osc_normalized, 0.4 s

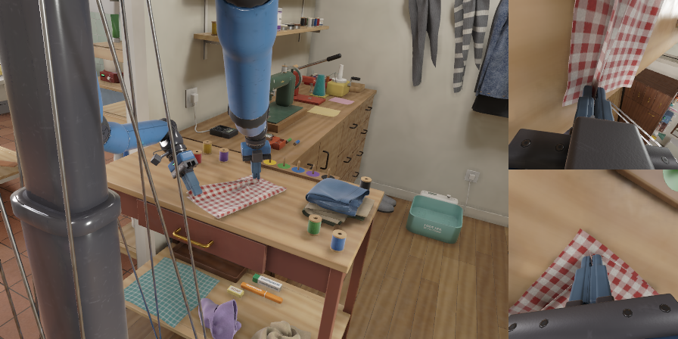R 605 -7 843, 17 0 -99, 58 -81 10, 2. L 380 87 845, -20 -68 -71, -22 -67 71, 6. Base. Camera -492 -530 1419, 82 40 -42, 46 -88 7

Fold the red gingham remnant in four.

[0.007, 0.058, 0.006, 0.012, -0.004, 0.010, 0.44, 0.020, 0.065, 0.011, 0.000, 0.000, 0.000, 0.56, 0.000, 0.000, 0.000]
